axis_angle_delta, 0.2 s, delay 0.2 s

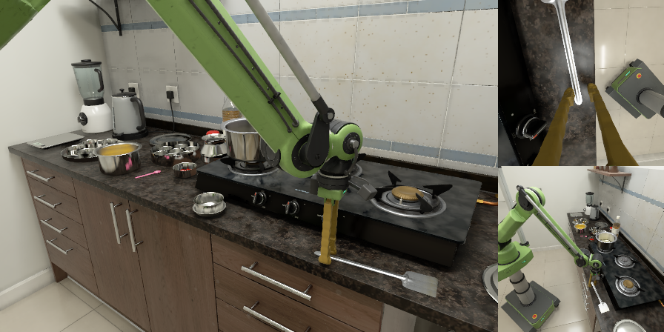R 765 240 18, -4 -5 -100, -60 -80 7, 28. Camera 515 -379 472, 12 93 -35, 99 -14 -3

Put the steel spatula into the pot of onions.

position: -2.0 -4.1 -0.1; rotation: -0.02 0.01 1.00 16.9; gripper: 2.8
